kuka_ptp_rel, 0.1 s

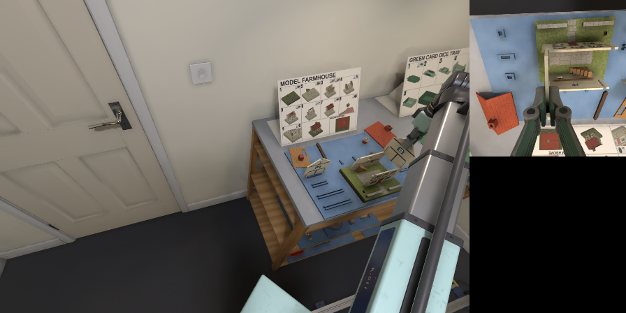R joints -1 104 152 152 0 -104 -52, 792 12 1049, 0 0 -100, -80 61 0, 3. Torso joints 605. Base. Camera 17 215 1590, 51 38 -77, 59 -81 0

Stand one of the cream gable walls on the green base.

PTP_REL {A1 0.00, A2 -0.22, A3 -0.3, A4 -0.3, A5 0.00, A6 0.22, A7 0.00}
GRIP(0.0)
